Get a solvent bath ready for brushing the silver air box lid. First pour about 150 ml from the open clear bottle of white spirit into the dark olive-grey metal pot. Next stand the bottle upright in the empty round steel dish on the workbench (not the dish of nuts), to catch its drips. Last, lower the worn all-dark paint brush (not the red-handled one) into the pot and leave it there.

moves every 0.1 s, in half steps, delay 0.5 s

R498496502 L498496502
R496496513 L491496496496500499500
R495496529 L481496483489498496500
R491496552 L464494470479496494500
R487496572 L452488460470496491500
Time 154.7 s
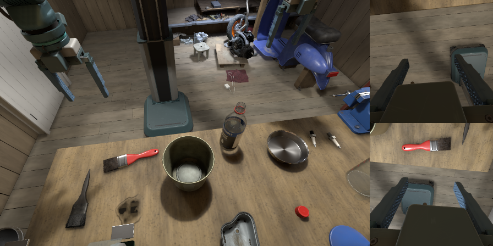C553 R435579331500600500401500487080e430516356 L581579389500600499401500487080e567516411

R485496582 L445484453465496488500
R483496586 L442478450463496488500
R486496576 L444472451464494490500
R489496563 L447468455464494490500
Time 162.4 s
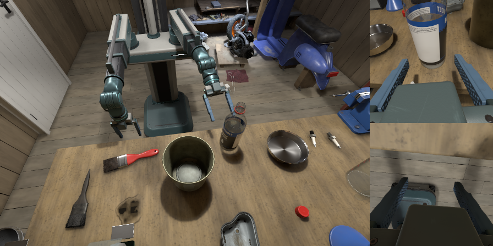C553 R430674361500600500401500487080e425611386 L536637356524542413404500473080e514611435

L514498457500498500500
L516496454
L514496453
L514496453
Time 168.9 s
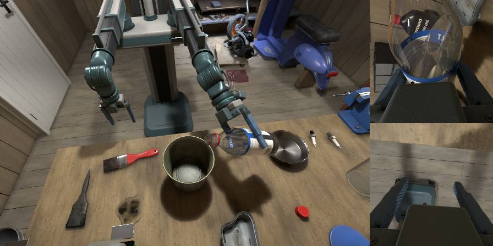C553 R430646361500600500401500487080e425583386 L545610304544542421453586520070e514583379

L498494502514514475500
L499494504511510482500
L499494504508506486500
L498494502505504493500
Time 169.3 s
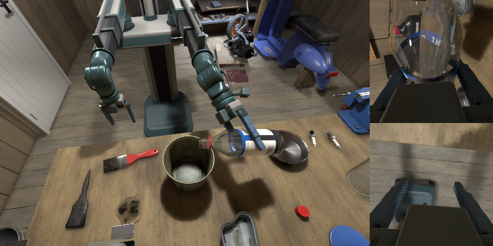C553 R430646361500600500401500487080e425583386 L545610304544542421476591535070e514583378

L500496502502502498500
hold
hold
L498494502
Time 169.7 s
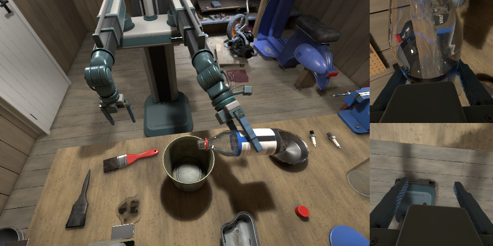C553 R430646361500600500401500487080e425583386 L545610304544542421493590544071e514583379

hold
hold
hold
hold
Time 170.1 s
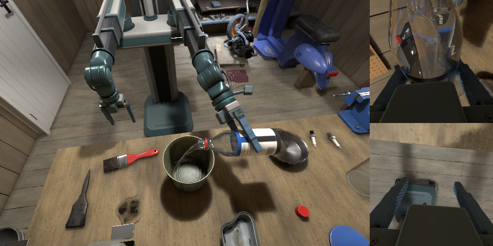C553 R430646361500600500401500487080e425583386 L545610304544542421494589545070e514583378

hold
hold
hold
hold
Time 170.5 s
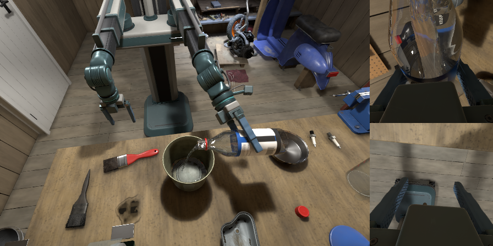C553 R430646361500600500401500487080e425583386 L545610304544542421494589544070e514583378

hold
hold
hold
hold
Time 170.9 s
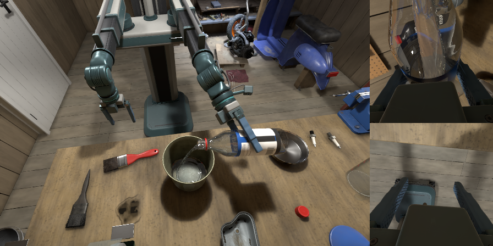C553 R430646361500600500401500487080e425583386 L545610304544542421494589544070e514583378

hold
hold
hold
hold
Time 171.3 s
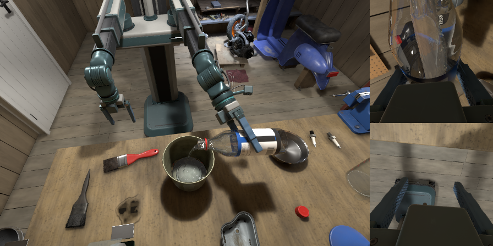C553 R430646361500600500401500487080e425583386 L545610304544542421494589544070e514583378

hold
hold
hold
hold
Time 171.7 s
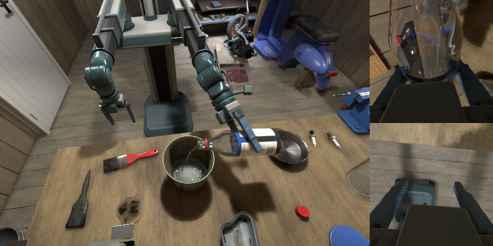C553 R430646361500600500401500487080e425583386 L545610304544542421494589544070e514583378

hold
L498494502502500498500
L498494502501502496500
hold
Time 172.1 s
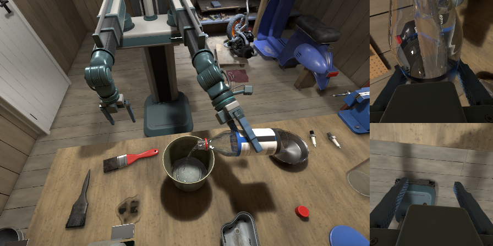C553 R430646361500600500401500487080e425583386 L545610304544542421494589544070e514583378

hold
hold
hold
hold
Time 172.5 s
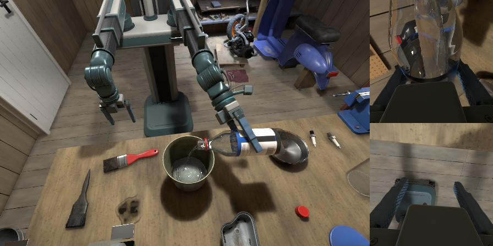C553 R430646361500600500401500487080e425583386 L545610304544542421496589545070e514583378

hold
hold
hold
hold
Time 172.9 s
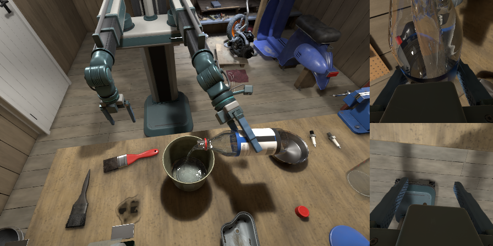C553 R430646361500600500401500487080e425583386 L545610304544542421496589545070e514583378

hold
hold
hold
hold
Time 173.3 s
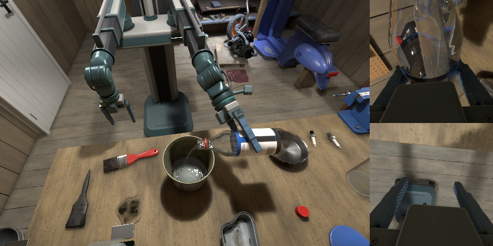C553 R430646361500600500401500487080e425583386 L545610304544542421496589545070e514583378

hold
hold
hold
hold
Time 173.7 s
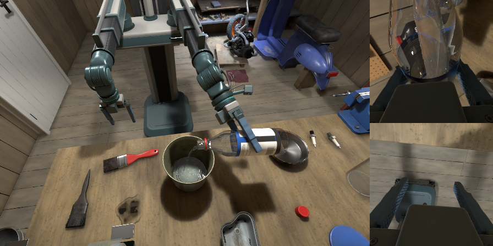C553 R430646361500600500401500487080e425583386 L545610304544542421496589545070e514583378

hold
hold
hold
hold
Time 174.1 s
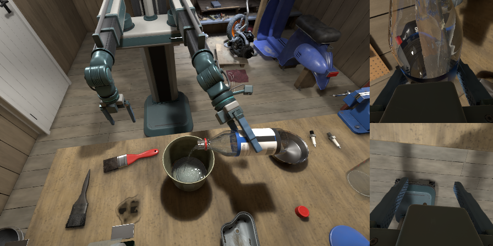C553 R430646361500600500401500487080e425583386 L545610304544542421496589545070e514583378

hold
hold
hold
hold
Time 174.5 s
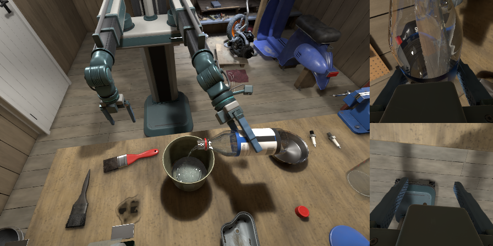C553 R430646361500600500401500487080e425583386 L545610304544542421496589545070e514583378

hold
hold
hold
hold
